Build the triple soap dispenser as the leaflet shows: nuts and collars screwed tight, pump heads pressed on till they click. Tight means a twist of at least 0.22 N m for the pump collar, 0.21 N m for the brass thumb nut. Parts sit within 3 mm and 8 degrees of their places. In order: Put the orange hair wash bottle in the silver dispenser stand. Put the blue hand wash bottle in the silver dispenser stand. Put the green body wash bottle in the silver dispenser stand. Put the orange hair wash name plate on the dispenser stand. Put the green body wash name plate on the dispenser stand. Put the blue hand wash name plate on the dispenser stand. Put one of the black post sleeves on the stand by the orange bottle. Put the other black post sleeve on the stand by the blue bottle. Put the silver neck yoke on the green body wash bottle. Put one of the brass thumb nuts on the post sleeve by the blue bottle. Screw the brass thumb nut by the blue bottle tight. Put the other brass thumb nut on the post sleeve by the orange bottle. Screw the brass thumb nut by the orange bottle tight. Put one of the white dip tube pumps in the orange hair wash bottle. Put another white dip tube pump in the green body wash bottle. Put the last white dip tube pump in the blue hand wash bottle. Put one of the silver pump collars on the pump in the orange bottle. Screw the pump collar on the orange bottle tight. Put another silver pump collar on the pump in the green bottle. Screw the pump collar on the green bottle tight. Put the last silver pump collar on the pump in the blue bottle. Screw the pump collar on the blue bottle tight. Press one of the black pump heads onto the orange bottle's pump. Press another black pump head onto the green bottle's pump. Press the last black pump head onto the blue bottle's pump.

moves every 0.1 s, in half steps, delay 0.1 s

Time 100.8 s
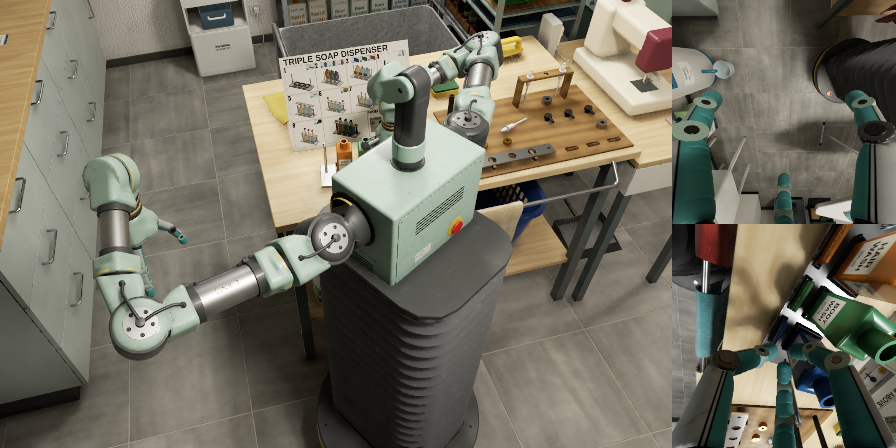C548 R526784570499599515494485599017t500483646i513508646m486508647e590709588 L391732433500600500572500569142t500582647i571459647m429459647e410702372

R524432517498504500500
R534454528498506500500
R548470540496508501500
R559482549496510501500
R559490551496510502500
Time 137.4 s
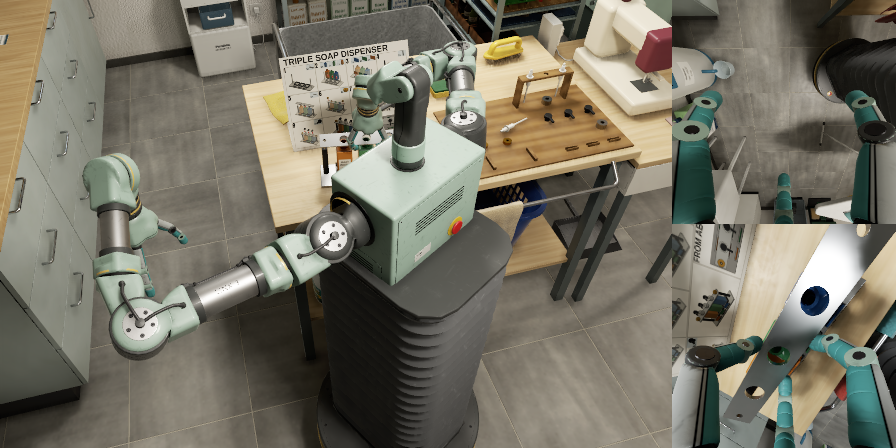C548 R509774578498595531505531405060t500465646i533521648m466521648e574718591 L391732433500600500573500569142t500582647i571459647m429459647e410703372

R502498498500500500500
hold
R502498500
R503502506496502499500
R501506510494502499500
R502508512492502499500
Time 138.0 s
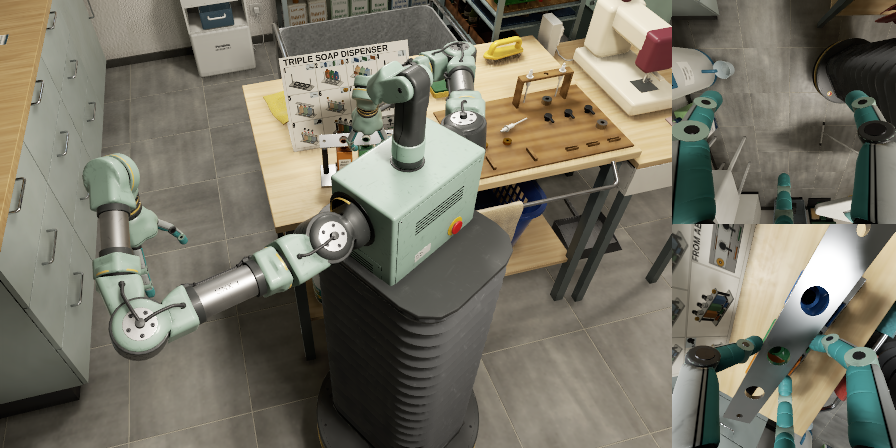C548 R509774578498595530504530405060t500465646i533521648m466521648e573719591 L391732433500600500572500569142t500582647i571459647m429459647e410703372

R501508510
R503508508
R501506506
R503502506
R501502506500500500500
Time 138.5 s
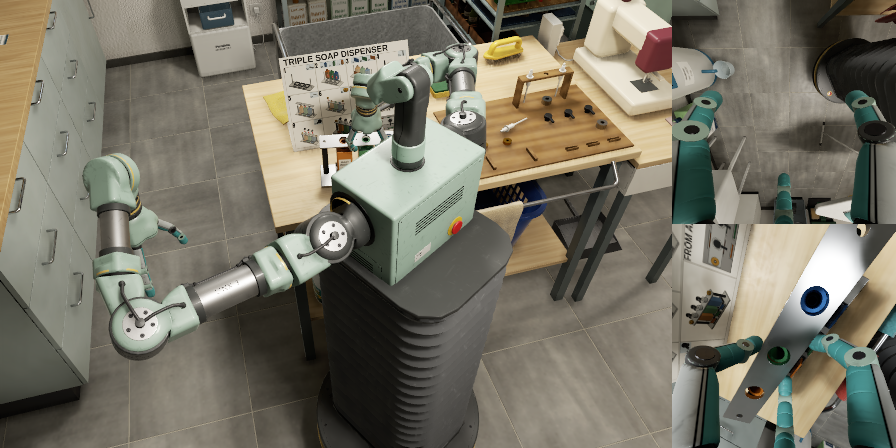C548 R509776580499596527504527404060t500465646i533521648m466521648e575720590 L391732433500600500572500569142t500582647i571459647m429459647e410703372

R503500506494500499500
R502500504488500500500
R502500504480500499500
R502502502476500499500
hold
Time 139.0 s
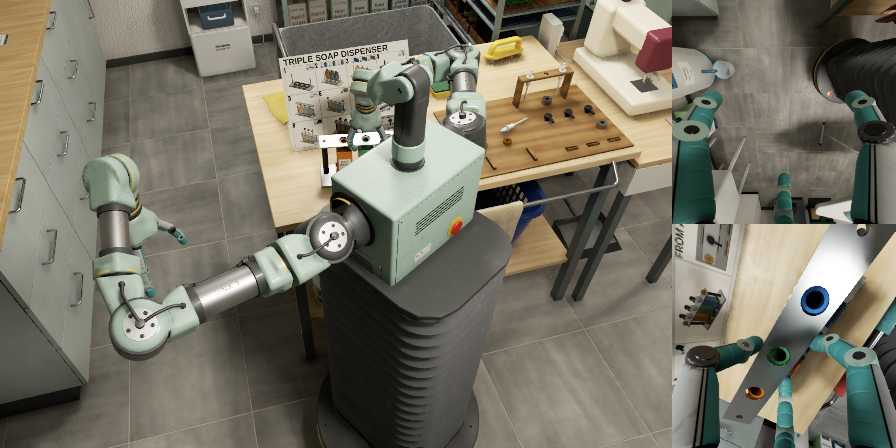C548 R509777581500598520504520402060t500465646i533521648m466521648e576721590 L391732433500600500572500569142t500582647i571459647m429459647e410702372

hold
R502498500496500501500
hold
hold
hold
R504492499508500503500
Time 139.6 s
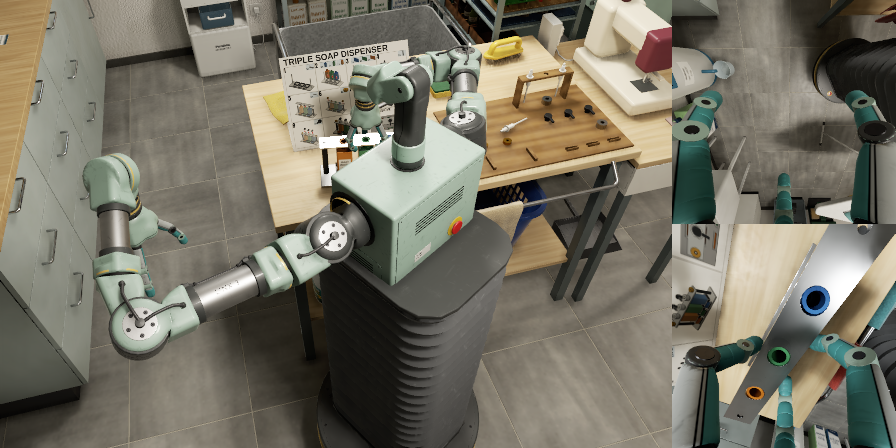C548 R509777580500599513504513401060t500465646i533521648m466522648e577722590 L391732433500600500572500569142t500582647i571459647m429459647e410702372

R504486498519502504500
R503482494527502505500
R502482488529502504500
R503486490523500503500
hold
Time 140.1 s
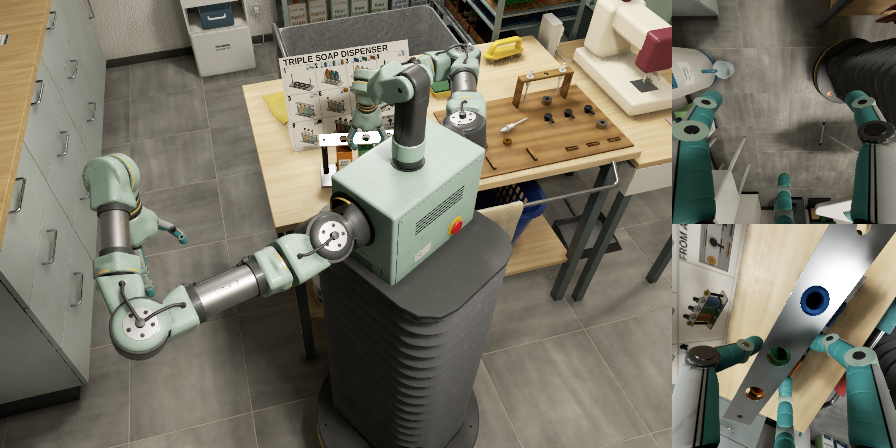C548 R509775580498597525503525403060t500465646i533521648m466522648e576720590 L391732433500600500572500569142t500582647i571459647m429459647e410702372

hold
hold
hold
hold
R503504496502500498500
R503508494
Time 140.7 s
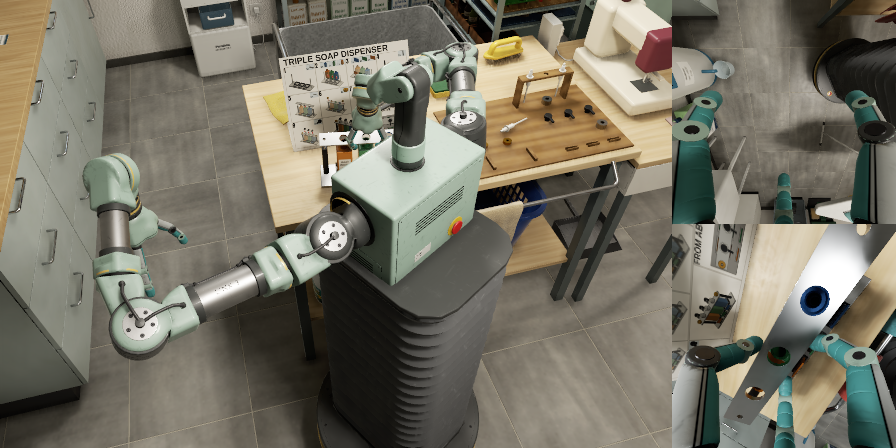C548 R509775580498595530503530405060t500465646i533521648m466522648e575719590 L391732433500600500572500569142t500582647i571459647m429459647e410703372

R503512494502500498500
R504510498502500498500
R504506499
R502502504
R501500506
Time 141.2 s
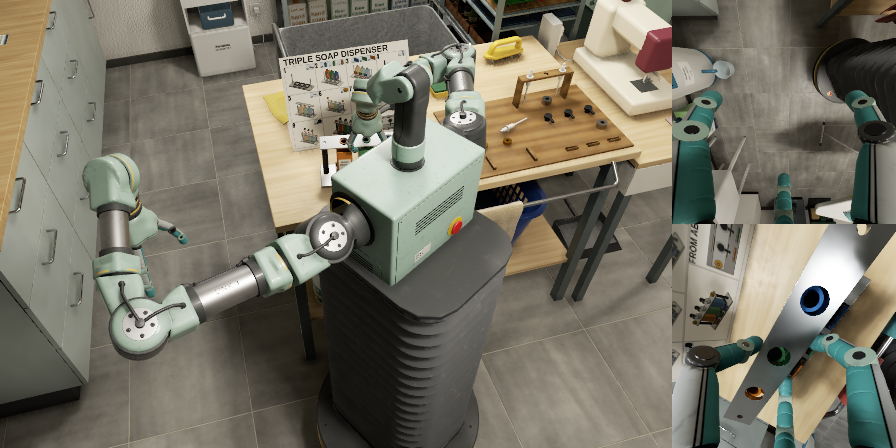C548 R509777579499595531503531405060t500465646i533521648m466522648e573720591 L391732433500600500572500569142t500582647i571459647m429459647e410703372

R501500506498500500500
R501500506492500499500
R503498506486500500500
R502498504480500501500
R502498504478500501500
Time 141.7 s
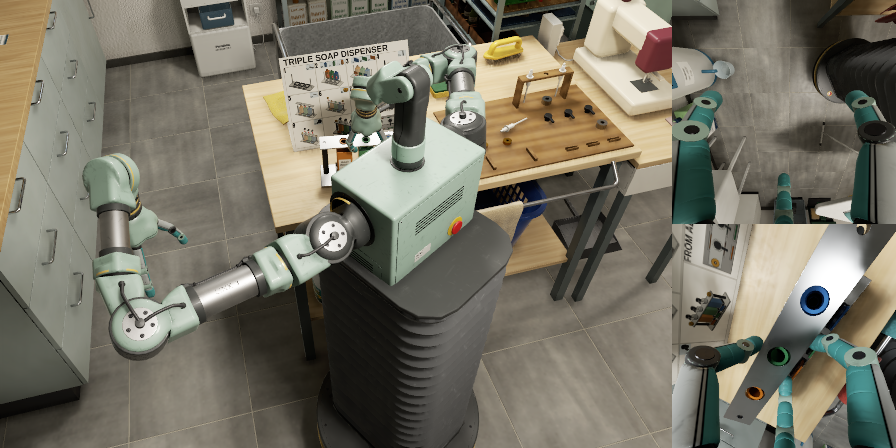C548 R509777580500596527504527404060t500465646i533521648m466522648e574721590 L391732433500600500572500569142t500582647i571459647m429459647e410703372

R502500502482500500500
hold
hold
hold
hold
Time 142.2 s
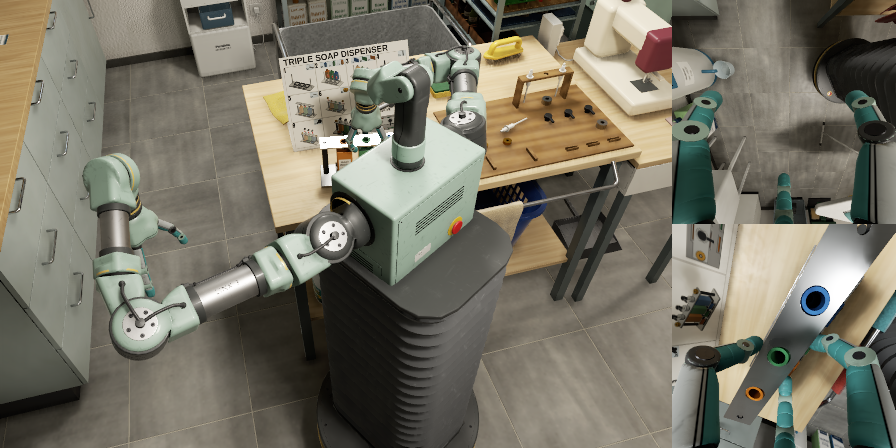C548 R509778580500598518504518402060t500465646i533521648m466522648e576722590 L391732433500600500572500569142t500582647i571459647m429459647e410703372

R502500500492500499500
R502502502484500500500
R504504501476500499500
R504506501476500499500
R504508501480500499500
R502508500486500500500
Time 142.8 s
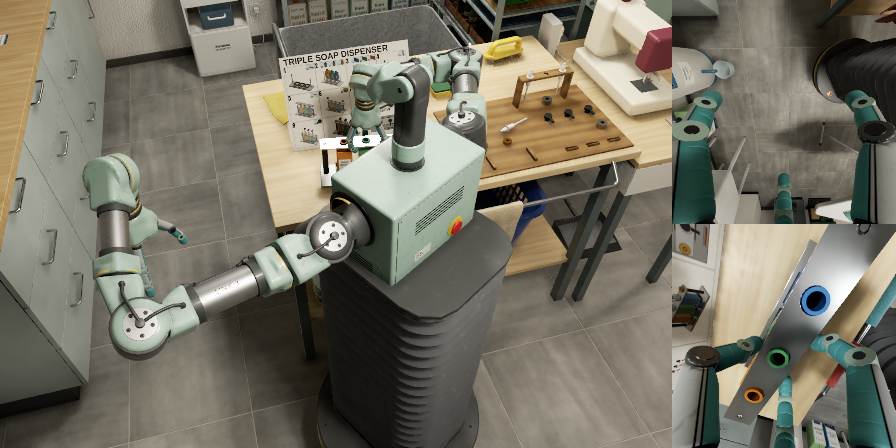C548 R509779580500600508504508400060t500465646i533521648m466522648e578723590 L391732433500600500572500569142t500582647i571459647m429459647e410703372

R502506500
hold
hold
hold
Rt500499501i499497500m500498500
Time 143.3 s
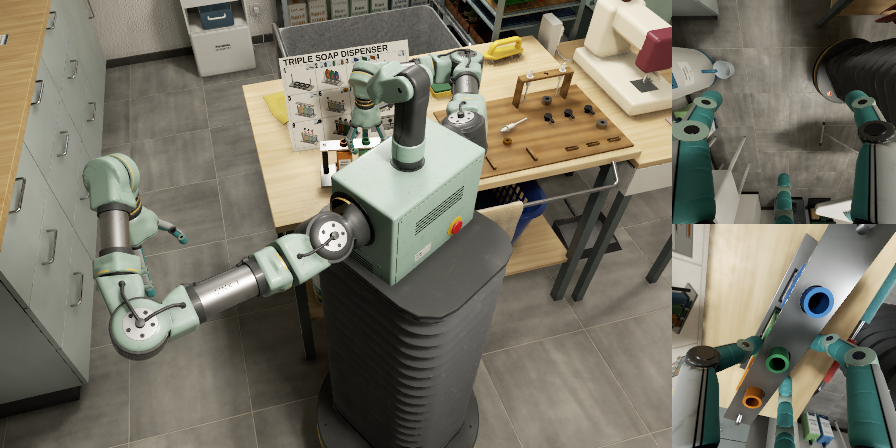C548 R509780580501600501504501400060t500465646i533521648m466522648e578724589 L391732433500600500572500569142t500582647i571459647m429459647e410703372

R502498500t500500501i500499500m500499500
Rt500499500i501501500m499500500
R502494500t500499499i502501500m498501500
R502476500t500498499i504502500m497502500
R500454498t500496500i505502500m495502500
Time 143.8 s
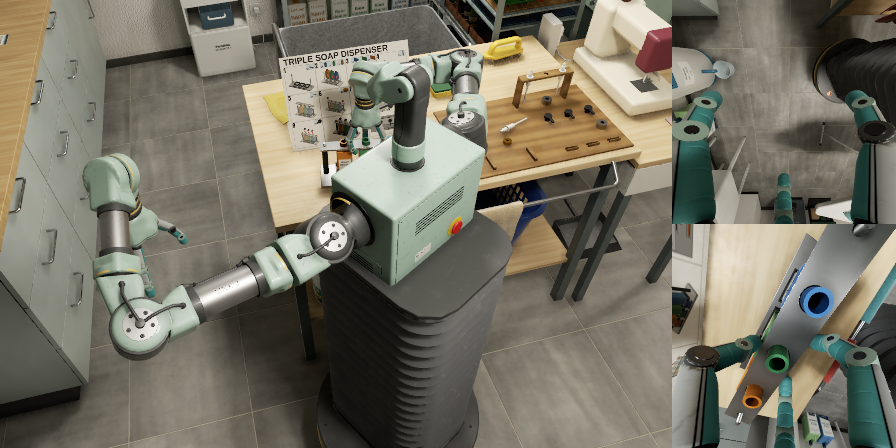C548 R509780580501600501504501400063t500463646i534522648m465522648e578724589 L391732433500600500572500569142t500582647i571459647m429459647e410703372

R502444500t500493500i507503499m494502499
R506446499t500493501i504501499m496501499
R516456502m498500499
R529468504
R550480510500502500500m500499499
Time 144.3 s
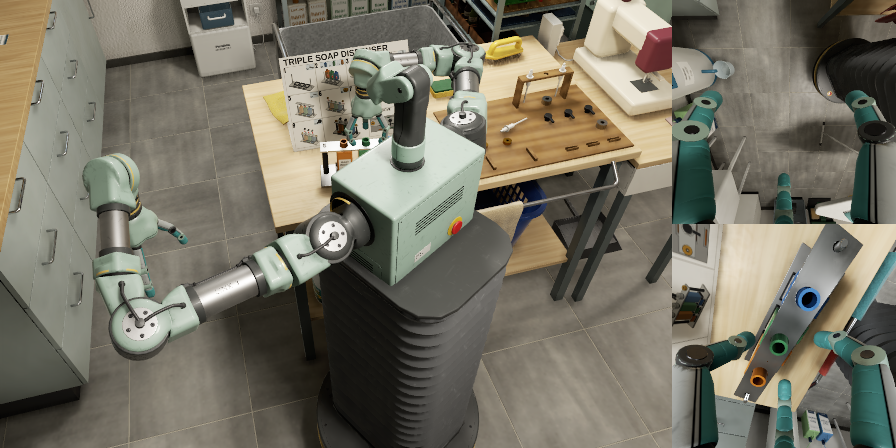C548 R510771581500600501504501400076t500455647i540524647m460524647e579719590 L391732433500600500572500569142t500582647i571459647m429459647e410702372

R572488515
R598492522
R618496527498502500500
R633498531498504500500
R640500535
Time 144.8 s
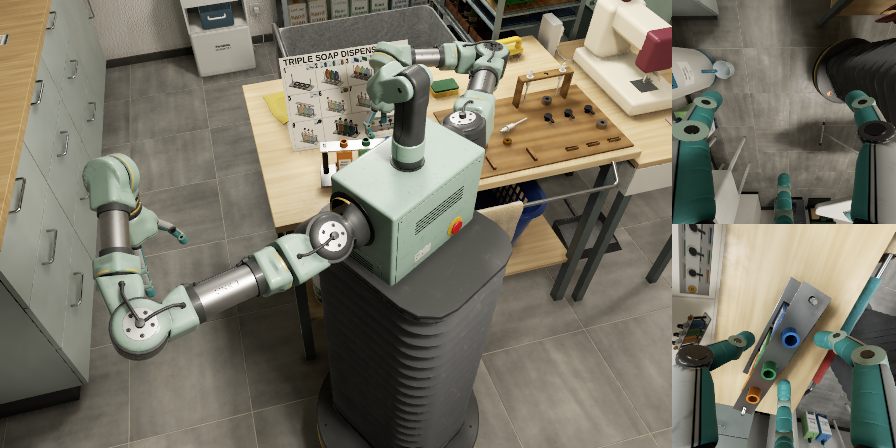C548 R526769584500600501503501400076t500454647i540523647m460523646e593717586 L391732433500600500572500569142t500582647i571459647m429459647e410703372

R642504534500504500500
R642510534
R638522535500504500500
R633532533
R629544534
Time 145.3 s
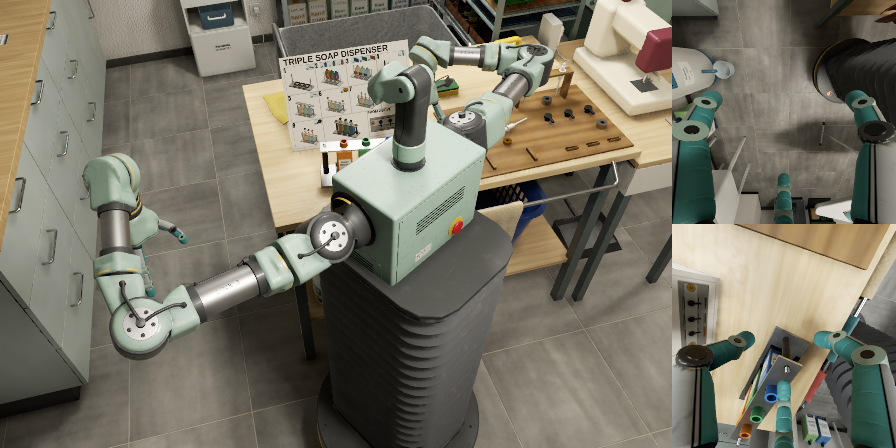C548 R553772591500600500500500400076t500454647i540523647m460523646e618713573 L391732433500600500572500569142t500582647i571459647m429459647e410702372

R627554534500504500500
R627560532
R627564530
R625562530500504500500e540488452
R623560531
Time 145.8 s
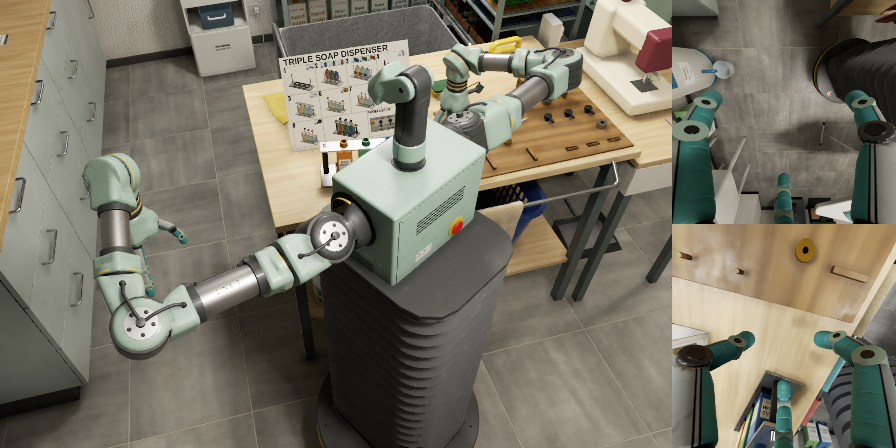C548 R577783598500600500498500400076t500454647i540523647m460523646e632708560 L391732433500600500572500569142t500582647i571459647m429459647e410702372

R623556531
R621554529
R606546525502502498500
R585536519
R556522511
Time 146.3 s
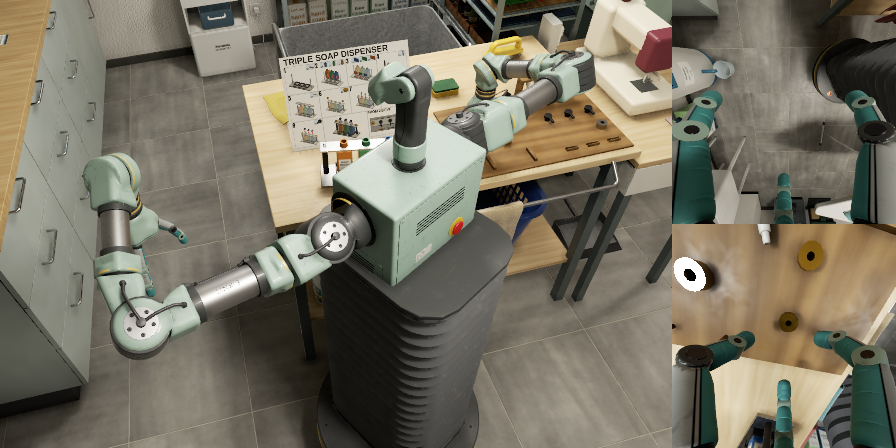C548 R600794604500600499496499400076t500454647i540523647m460523646e637706553 L391732433500600500572500569142t500582647i571459647m429459647e410702373

R531510506500502500500
hold
R504500499
hold
hold
hold
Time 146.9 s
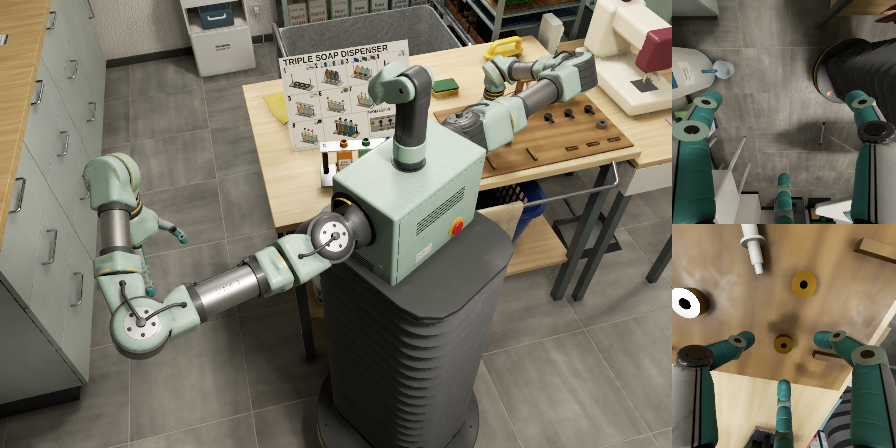C548 R605797606500600499495499400076t500454647i540523647m460523646e638706552 L391732433500600500572500569142t500582647i571459647m429459647e410702373

hold
hold
R498496496
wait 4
R504514498
R504530499
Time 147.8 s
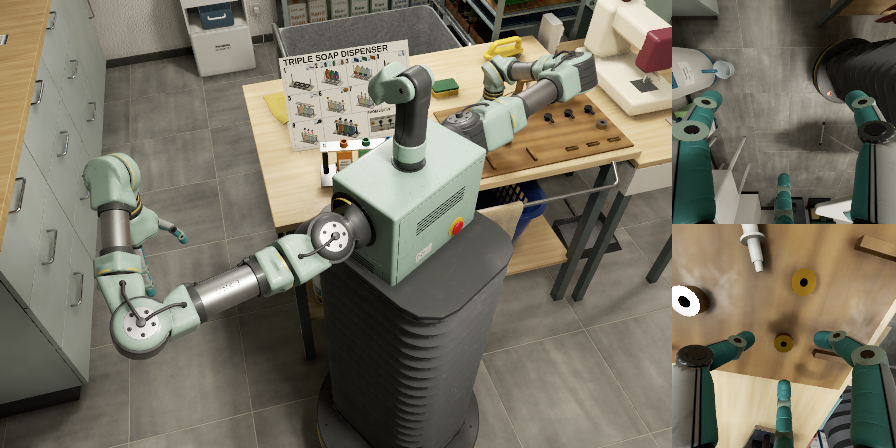C548 R605796605500600499495499400076t500454647i540523647m460523646e638706552 L391732433500600500572500569142t500582647i571459647m429459647e410702373

R506544499
R504546499502500500500
R504534499
hold
hold
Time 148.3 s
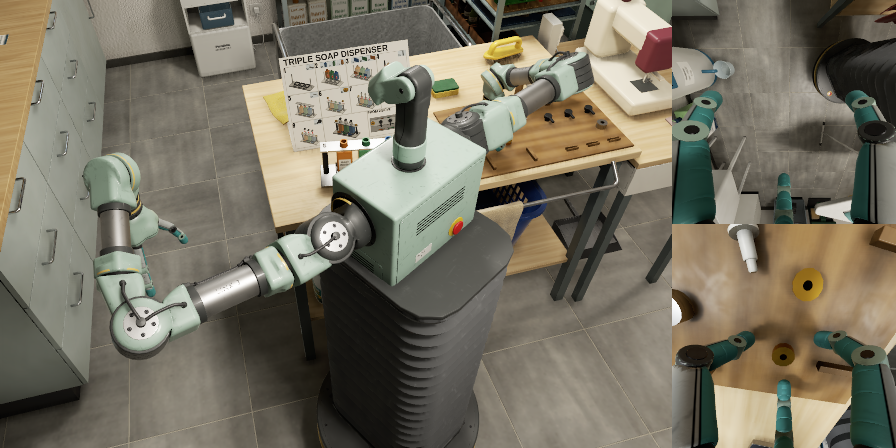C548 R605804605500600500495500400076t500454647i540523647m460523646e636708554 L391732433500600500572500569142t500582647i571459647m429459647e410702373

hold
hold
Rt500504500i496498500m504498500
Rt500512500i490494500m510494500
Rt500512500i490494500m510494500
R500498498t500512500i489493500m510494500
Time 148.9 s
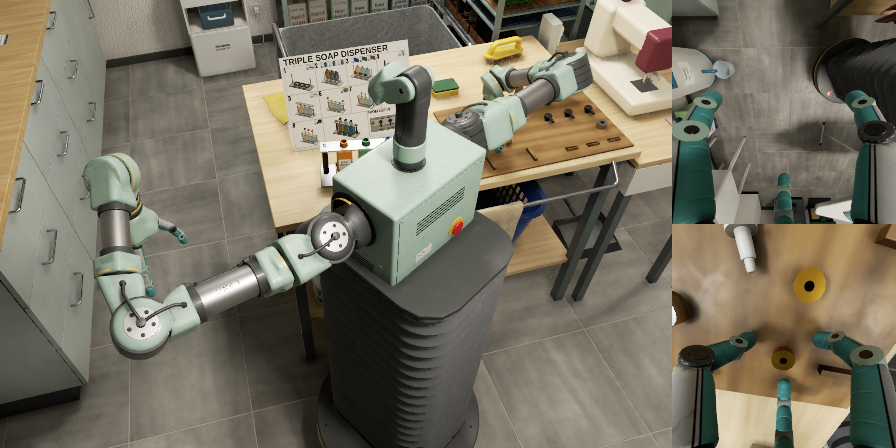C548 R606805606500600500495500400069t500458647i537522647m463521646e636708555 L391732433500600500572500569142t500582647i571459647m429459647e410702373

Rt500513500i489493500m510494500
Rt500512500i489493500m510494500
R500498498t500513500i489493500m510494500
Rt500506500i489494499m510494500
Rt500506500i494497499m506496500
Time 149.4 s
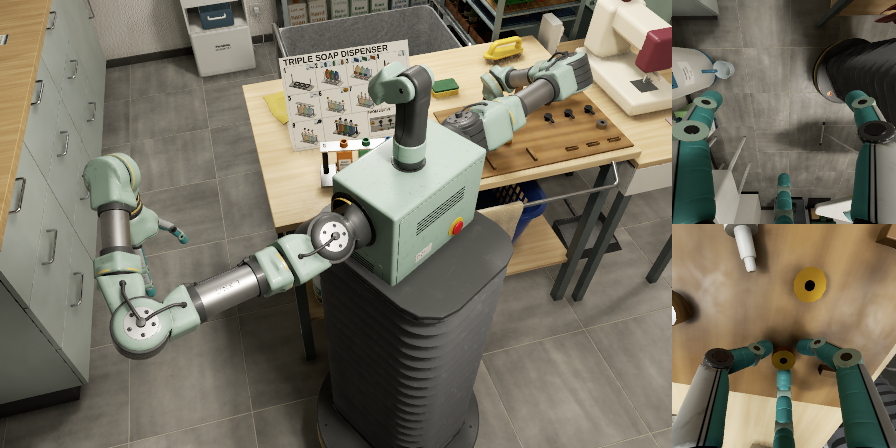C548 R605805606500600500495500400031t500478647i521512647m478513647e636708555 L391732433500600500572500569142t500582647i571459647m429459647e410702373

R500496498t500501500m502499500
R502482500t500513494i484491491m515492492
R500466500500498500500t500525485i470483478m529484479
R492456497500494500500t500532479i463479468m537479468e510496487
R477454493500484500500t500531479m538478467
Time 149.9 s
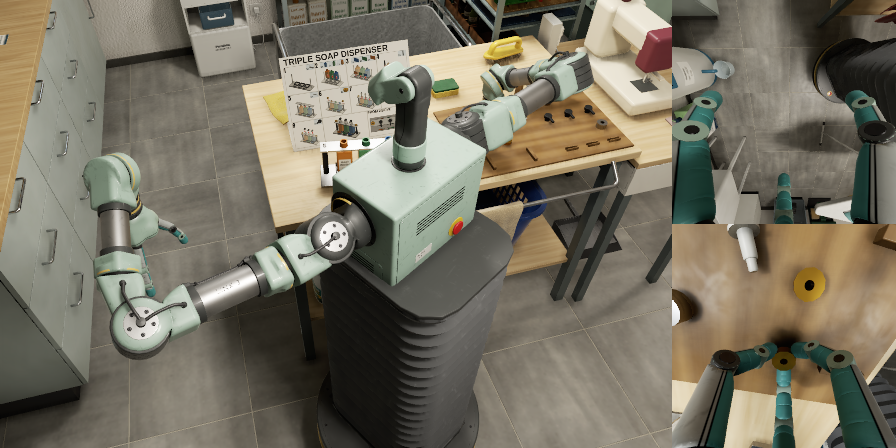C548 R605803606500600500496500400020t500483646i515508646m482510647e636707554 L391732433500600500572500569142t500582647i571459647m429459647e410702373

R450450486500466500500t500528481i464484471m538477466
R421446480500448500500i462490473m536473467
R396442473500432500500t500525483i461494473m533469466
R381440471500422500500i459496473m530466468
R375436472500416500500i459498473m530465467
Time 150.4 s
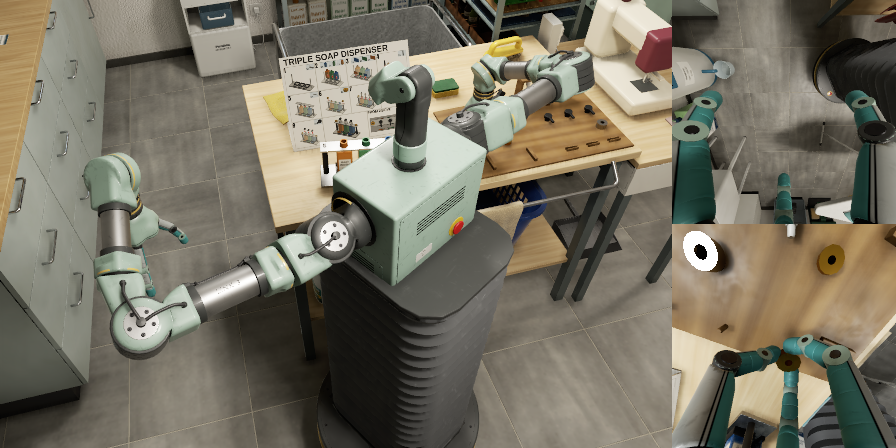C548 R595794603500600500520500402018t500488644i517498643m488517645e637707554 L391732433500600500573500569142t500582647i571459647m429459647e410702373

R374434474500414500500i458499473m529465468
R374434476498414500500
R374436476498414500500i458499473m531466467
R372438476498414500500t500525484m537471465
R372440474500414502500t500517489i473486478m551487461
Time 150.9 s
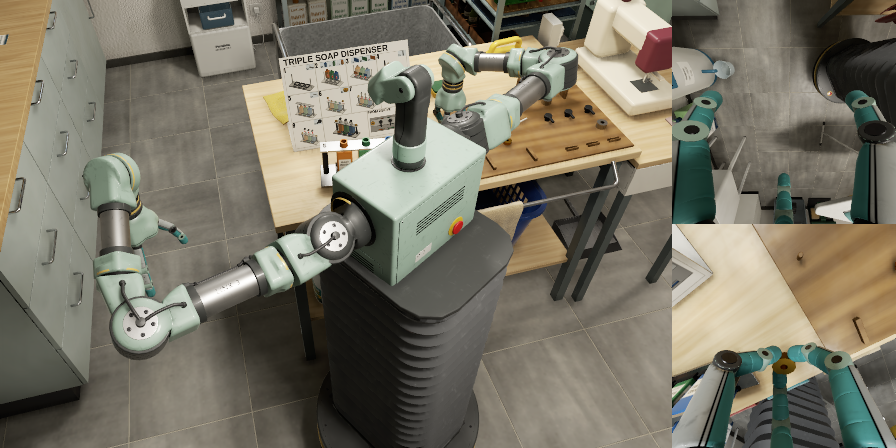C548 R570781599500600500570500428015t500493641i505510642m472499646e629709563 L391732433500600500572500569142t500582647i571459647m429459647e410702373

R373444472500414502500t500504499i492476488m521507493
R377450471500416502500t500479514i530500519m489520515
R392458474500426500500t500477514m489520514e415514561
R410466477500438500500t500479512
R427474483500448500500
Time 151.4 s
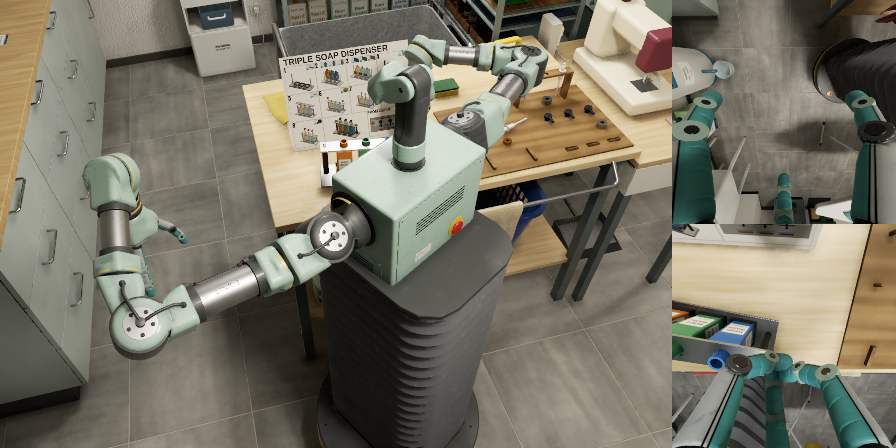C548 R545771594500600500597500478002t500496641i494508638m487494643e614715576 L391732433500600500572500569142t500582647i571459647m429459647e410702372

R433480484500452500500i507499502m500506501
R423484482500444500500i504499501
R404488478500432500500
R382492475500420500500t500499500
R366496475500412500500
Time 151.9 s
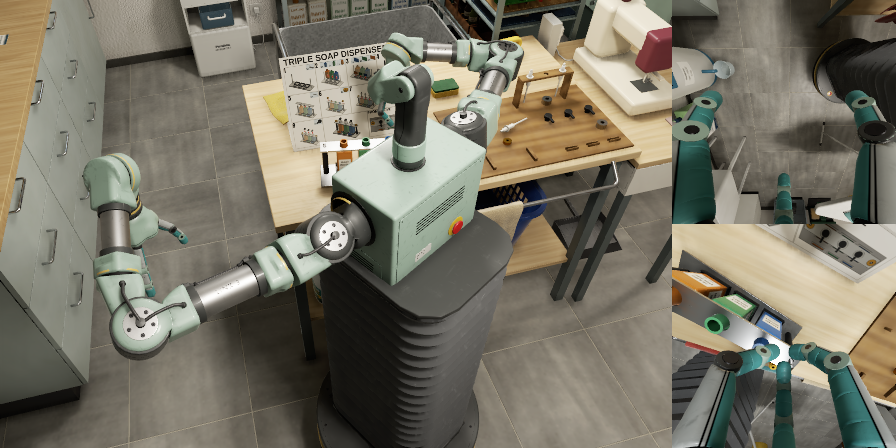C548 R530768590500600500599500516014t500486646i513508646m487508646e599715584 L391732433500600500572500569142t500582647i571459647m429459647e410702372

R359496472500408500500
R357496470500406502500
R357496470500404502500
R359498472500406502500
R361500471500408502500
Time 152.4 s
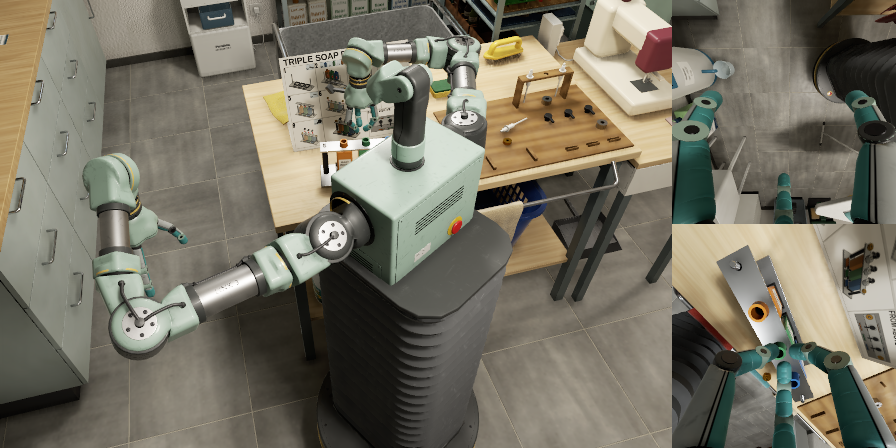C548 R502767585500600500571500570015t500485646i513508646m487508646e572714591 L391732433500600500572500569142t500582647i571459647m429459647e410702372

R369506472500412502500
R398518477500430502500
R431530483500452502500
R466528490500474502500
R487518496
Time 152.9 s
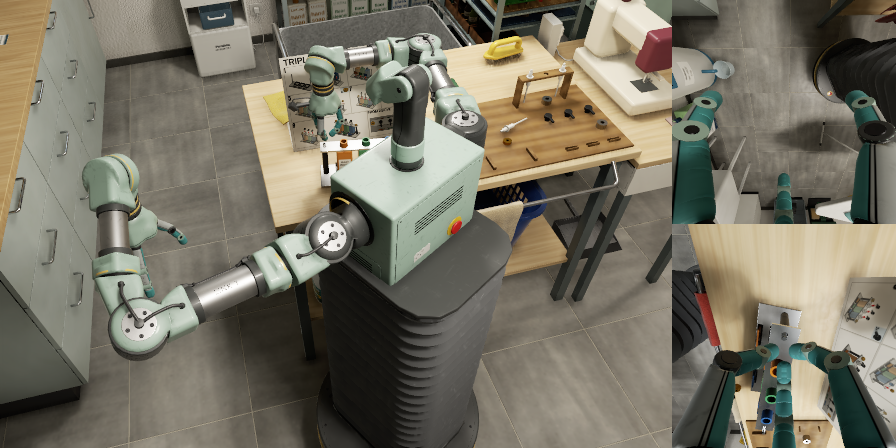C548 R478770581500600500525500597015t500485646i513508646m487508646e549712590 L391732433500600500572500569142t500582647i571459647m429459647e410702372

hold
hold
hold
hold
hold
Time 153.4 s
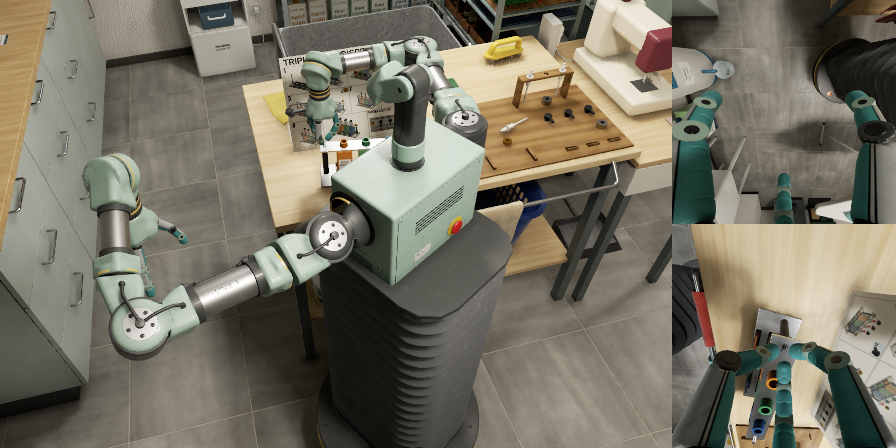C548 R477772580500600500520500598015t500485646i513508646m487508646e547714590 L391732433500600500573500569142t500582647i571459647m429459647e410702372

hold
R506496501
hold
hold
R504498499
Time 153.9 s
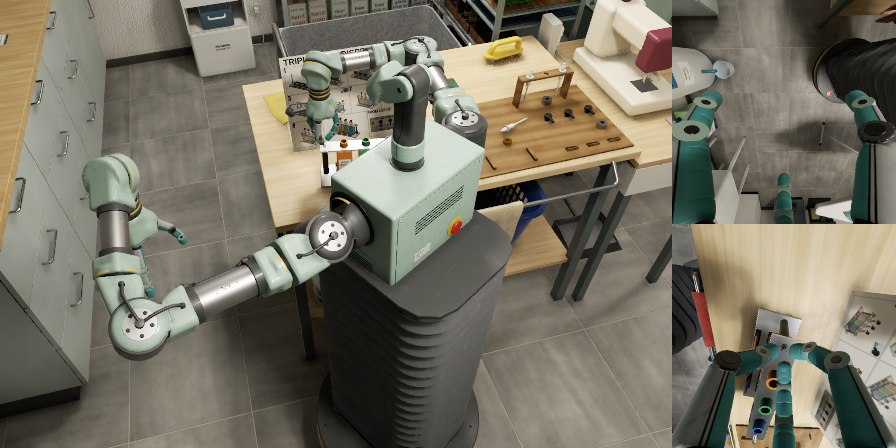C548 R477772580500600500520500598015t500485646i513508646m487508646e547714590 L391732433500600500572500569142t500582647i571459647m429459647e410702372

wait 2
R504474498t500491500i508504500m492504500
R506448497t500485500i513507500m487507500
R505418495
R505404495
R504406498
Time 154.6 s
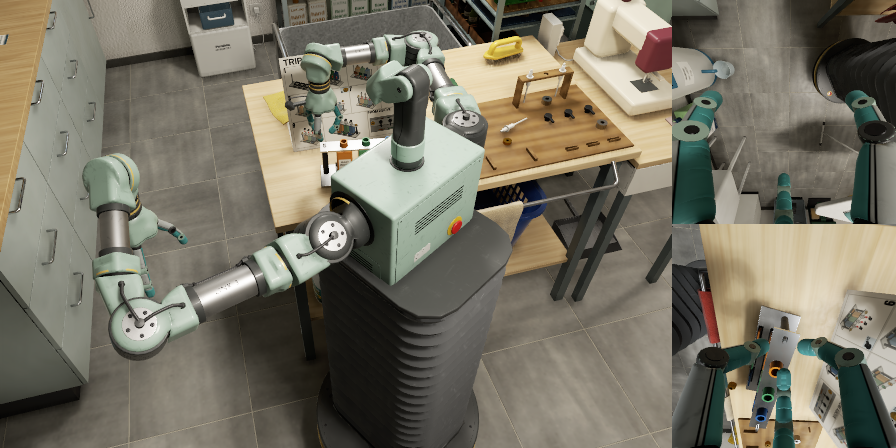C548 R477764580499600500520500598040t500471646i524514646m476514646e547710590 L391732433500600500572500569142t500582647i571459647m429459647e410702372

R502420498
R502446500
hold
R504486499
hold
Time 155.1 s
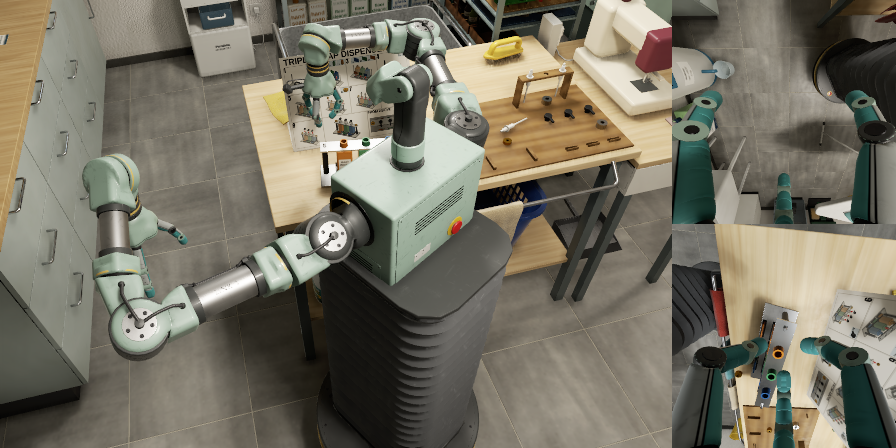C548 R477752580500600500520500598044t500470646i526515646m474515646e547701590 L391732433500600500572500569142t500582647i571459647m429459647e410702372

hold
hold
hold
B498495500
B494487500
B489477500
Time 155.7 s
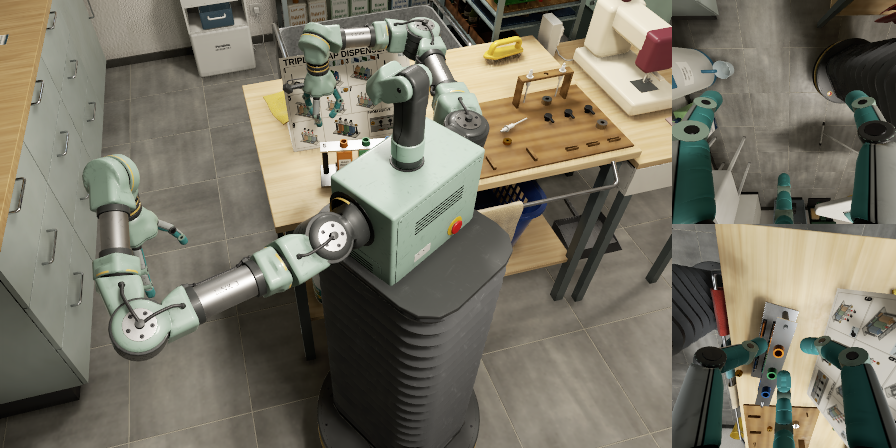C548 R477752580500600500520500598044t500470646i526515646m474515646e548700590 L391732433500600500572500569142t500582647i571459647m429459647e411702373

B484468500
B481459500
B478452500
B475447500
B472443500
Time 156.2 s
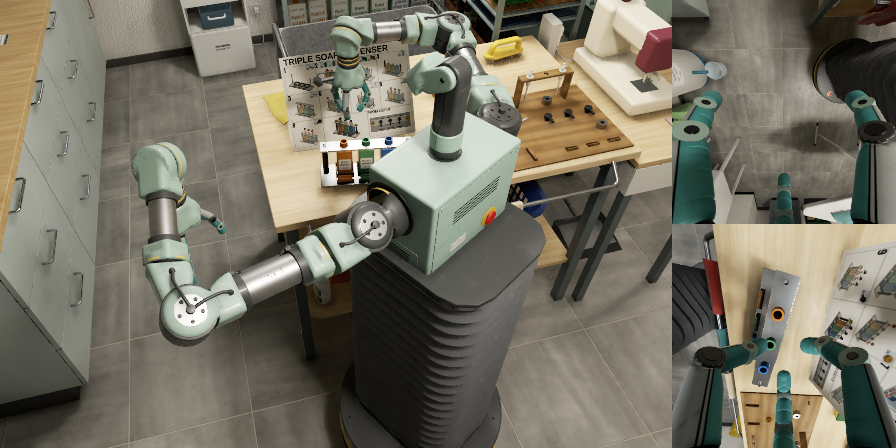C548 R500752587499600500520500598044t500470646i526515646m474515646e568701596 L414731441500600500573500569142t500582647i571459647m429459647e430702379

B471440500
B471438500
B471438499
B471440499
B473443500
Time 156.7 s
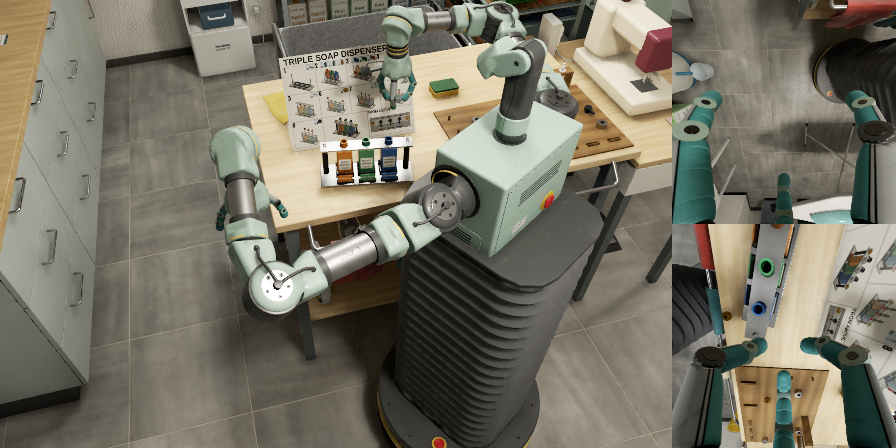C548 R534752598500600500520500598044t500470646i526515646m474515646e601701607 L448732452500600500573500569142t500582647i571459647m429459647e464702390

B475448500
B478454500
B481461500
B486469500
B490478500
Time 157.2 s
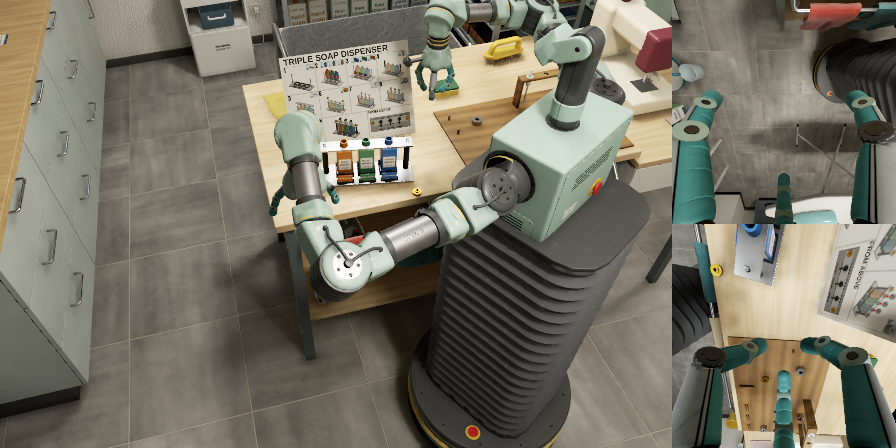C548 R561752607499600499520501598044t500470646i526515646m474515646e629701616 L475731461500600500573501569142t500582647i571459647m429459647e492702399

R496498497 B494488500
hold
hold
hold
hold
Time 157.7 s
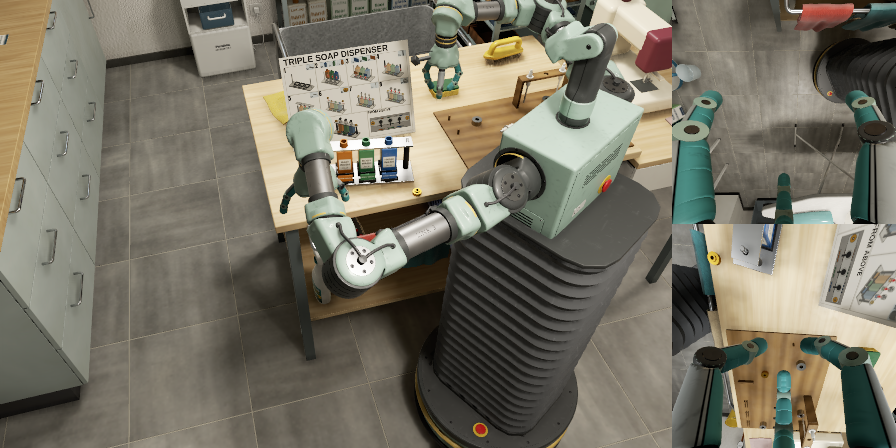C548 R565752608500600500520500598044t500470646i526515646m474515646e635701618 L479732462500600500573500569142t500582647i571459647m429459647e498702401

hold
hold
hold
hold
hold
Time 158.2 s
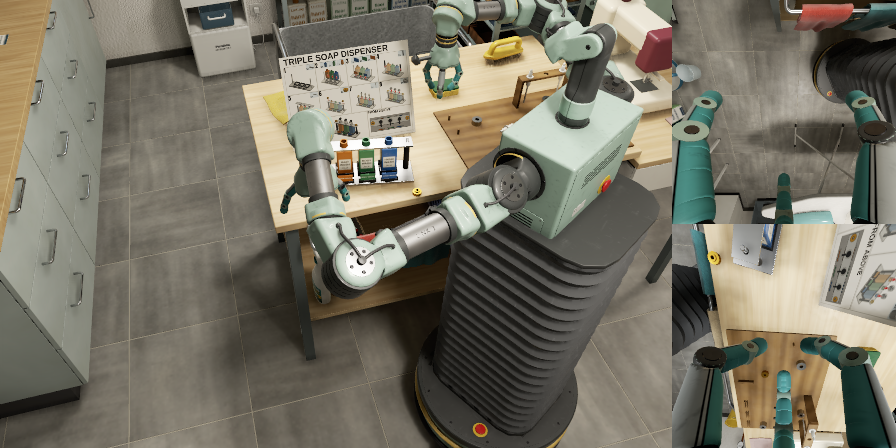C548 R566752609499600500520500598044t500470646i526515646m474515646e635701618 L479732462500600500573500569142t500582647i571459647m429459647e498702401

hold
hold
hold
hold
R508496503495504507500 L516504518500512500500t500492500i493504500m507504500
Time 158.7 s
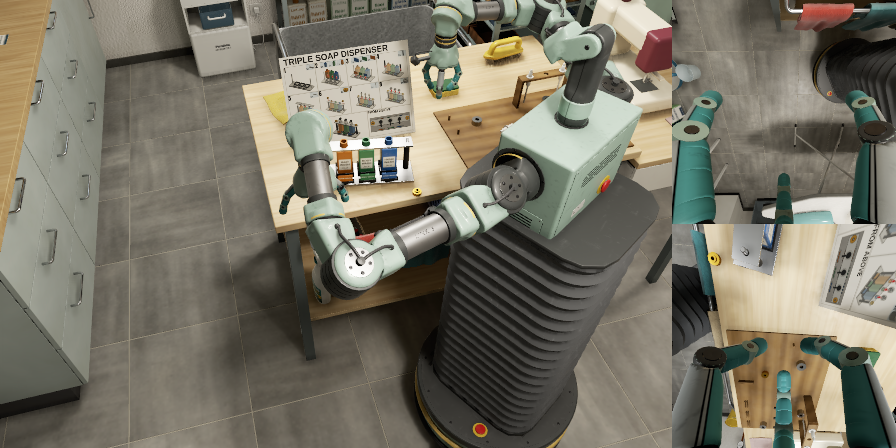C548 R565752608500600500520500598044t500470646i526515646m474515646e635701618 L479732462500600500573500569142t500582647i571459647m429459647e498702401

R511496505489506511500 L531512540500526500500t500488500i489506500m511506500
R515496508484510518500 L553518570500544500500t500489500i490506500m510506500
R520498512480512521500 L570520594500558500500t500491500i491505500m509505500
R524498513475514525500 L581524613500568500500t500494500i490506500m510506500
R526498515471516528500 L586526622502572500500t500495500i490506500m510506500
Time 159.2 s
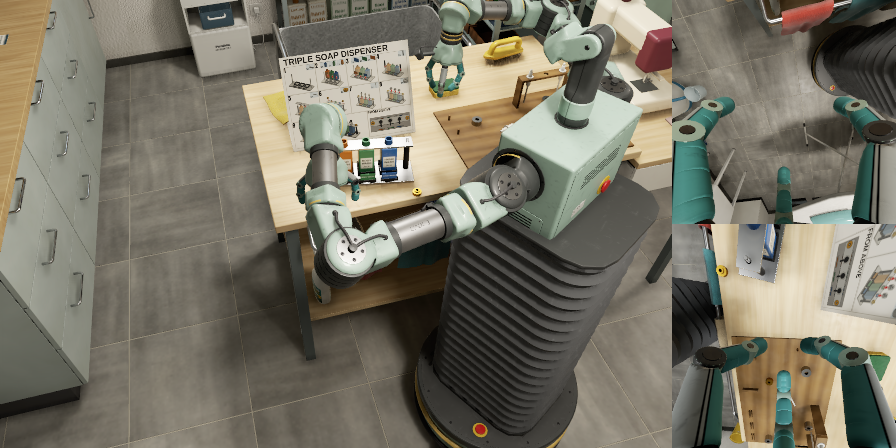C548 R567752609490599492525511596044t500470646i526515646m474515646e641704619 L486735473500600499587501550119t500568647i558466647m442466647e495700406

R528498515469518528500 L588530624502574498500t500495500i491505500m509506500
R528496513467518528500 L590530624502576498500t500493500i490506500m510506500
R528494513467518528500 L592530623502576498500t500492500i490506500m510506500
R528494513465518529500 L595528625502576498500t500492500i490506500m510505500
R528494513465516529500 L595528625502576500500t500492500i490506500m510506500e474478661
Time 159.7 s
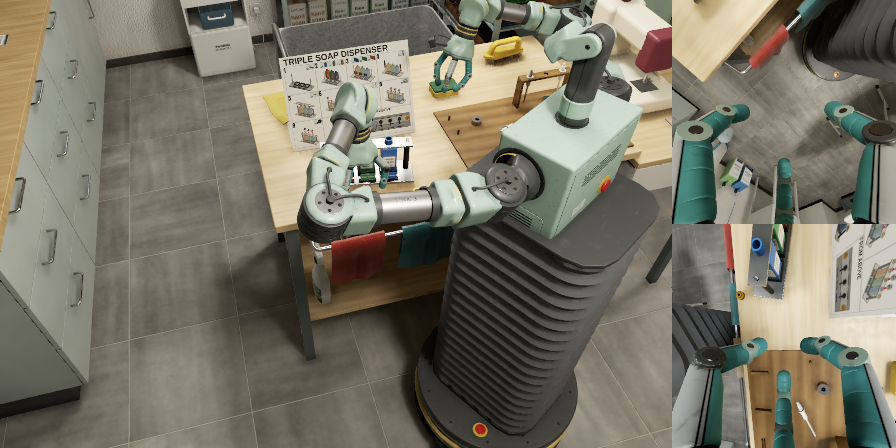C548 R571751612470592474531536588044t500470646i526515646m474515646e655713620 L503741497500600499600500502089t500558647i543475647m457475647e486694428

R530496514463516529500 L595528625502576500500t500492500i490506500m510506500
R528494515463516527500 L594532623502576500500t500491500i489506500m511506500
R528494515463516527500 L592536621502576498500t500490500i491505500m509505500
R526492513461514525500 L590536622502576498500t500488500i495503500m505503500
R526494511461514525500 L586536622502576498500t500488500i497502500m503502500
